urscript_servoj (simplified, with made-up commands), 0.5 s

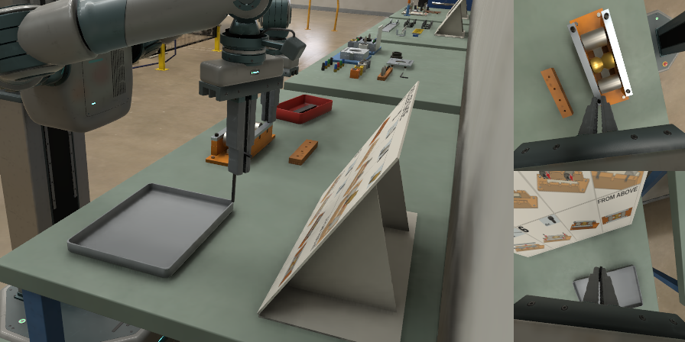R joints 111 44 -95 67 -80 105 -134, 693 -420 156, 0 0 -100, -39 -92 0, 4. L joints 126 25 -120 109 -62 70 149, 548 109 71, 0 1 -100, -98 18 0, 9. Torso joints 546. Base. Camera 986 -1113 467, -33 86 -39, 93 37 5
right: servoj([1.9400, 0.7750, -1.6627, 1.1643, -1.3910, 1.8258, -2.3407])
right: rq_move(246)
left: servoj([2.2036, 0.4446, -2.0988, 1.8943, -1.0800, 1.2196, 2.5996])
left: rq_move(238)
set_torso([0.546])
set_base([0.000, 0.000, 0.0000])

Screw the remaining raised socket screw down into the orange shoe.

right: servoj([1.9387, 0.7754, -1.6630, 1.1653, -1.3913, 1.8245, -2.3402])
right: rq_move(255)
left: servoj([2.0716, 0.5006, -1.9158, 1.8997, -1.1890, 1.3572, 1.4412])
left: rq_move(254)
set_torso([0.547])
set_base([0.000, 0.000, -0.0002])
